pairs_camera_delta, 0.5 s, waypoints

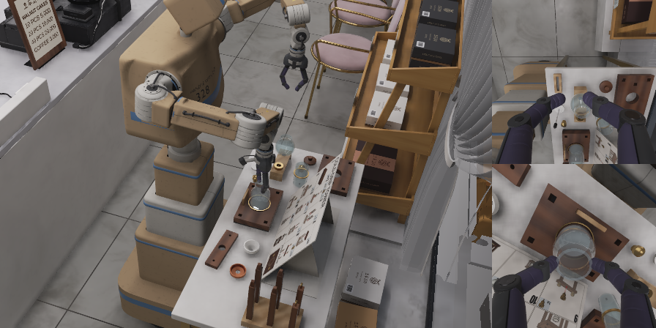R 55 73 1976, -5 75 66, -21 -65 73, 38, tips 0 -27 145, 0 27 146. L 182 -303 2180, -6 75 66, 96 22 -17, 21, tips 0 19 146, 0 -19 147. Base. Camera 1483, 5 -75 -66

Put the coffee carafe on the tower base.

R: position x=+1 y=+1 z=+1 grip=-14 thumb thumb_x=+0 thumb_y=+7 thumb_z=-2 index index_x=+0 index_y=-10 index_z=-3 | L: position x=+0 y=+0 z=+0 rotation rx=+0.0 ry=+0.0 rz=+0.0 grip=-1 thumb thumb_x=+0 thumb_y=+0 thumb_z=+0 index index_x=+0 index_y=+1 index_z=+0 | base forward=+0 left=+0 turn_left=+0.0
